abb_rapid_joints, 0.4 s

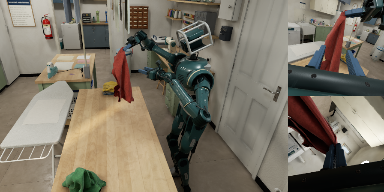R joints 116 40 -77 100 82 -52 -117, 539 -43 1444, 72 61 -35, -43 77 47, 4. L joints 45 64 -19 136 76 -35 18, 432 134 1351, 64 -77 0, -77 -64 0, 50. Torso joints 499. Base. Camera 662 1352 1790, -17 -87 -46, -98 18 2
T_ROB_R: MoveAbsJ [115.5,40.0,-76.9,100.2,82.5,-52.2,-116.9], vmax, fine, tool0;
T_ROB_R: g_MoveTo 3.6;
T_ROB_L: MoveAbsJ [44.6,63.9,-18.7,135.7,76.1,-35.1,17.8], vmax, fine, tool0;
T_ROB_L: g_MoveTo 49.9;
Set_torso [498.6];
Set_base [0.0,0.0,0.0];

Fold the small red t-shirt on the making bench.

T_ROB_R: MoveAbsJ [115.5,40.0,-76.9,100.3,82.4,-52.1,-117.0], vmax, fine, tool0;
T_ROB_R: g_MoveTo 0.0;
Set_base [0.0,-0.2,0.0];
